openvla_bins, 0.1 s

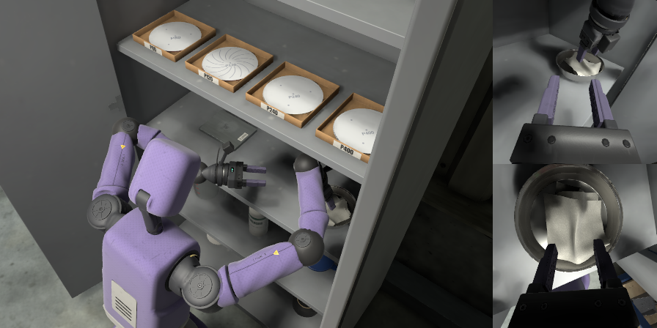R 219 101 1286, 38 55 74, 56 50 -66, 44. L 43 35 1285, 100 6 0, -5 74 -67, 37. Camera 1110, 0 -66 -75

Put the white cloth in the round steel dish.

129 129 128 121 111 113 127 128 128 128 128 128 128 137
